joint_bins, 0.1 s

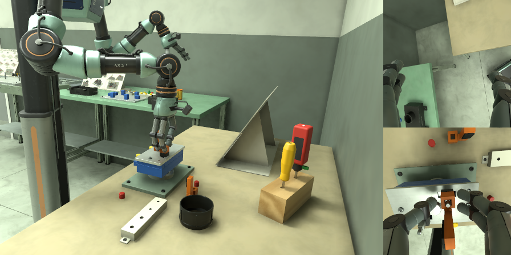R joints -8 30 100 28 -91 126, 376 -388 130, 0 -2 -100, -52 -86 2, 30, tips 0 -24 146, 12 23 147, -12 23 146. L joints 1 12 133 11 -105 53, 464 263 338, 47 0 -88, -63 -70 -33, 126, tips 0 76 145, 12 -74 147, -12 -74 147. Torso joints 937. Base. Camera 342 -1181 418, 14 95 -28, 99 -13 5

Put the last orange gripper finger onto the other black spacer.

131 131 127 131 127 103 61 128 128 128 128 128 128 128 128 128 128 128 128 128 128 128 255 128 128 128 128 128 128 128 128 128 128 128 128 128
